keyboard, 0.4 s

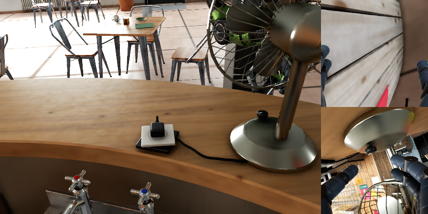R 270 344 667, -31 48 -82, 86 -24 -46, 49, tips 0 -34 145, 12 32 147, -12 32 147. L 270 796 862, -33 88 -35, 60 48 64, 126, tips 0 75 145, 12 -74 147, -12 -74 147. Camera 1521, -3 51 86, 100 5 0

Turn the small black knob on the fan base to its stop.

R> a18 f23 s37 e3
